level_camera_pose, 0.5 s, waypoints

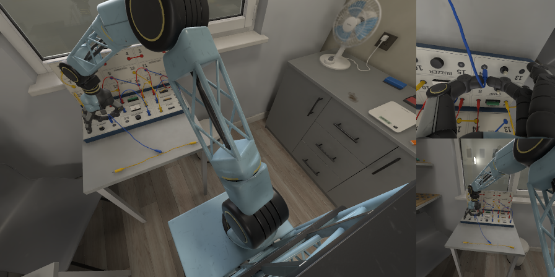R -475 603 577, -12 99 9, -86 -5 -51, 4, tips 0 -16 158, 30 95 176, 0 11 160, -30 97 176. Base. Camera 693, 0 80 60, 100 0 0
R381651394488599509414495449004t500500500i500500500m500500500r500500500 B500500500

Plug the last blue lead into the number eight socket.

R373652412485599502449494414000t500508496i500499501m500488493r500497500
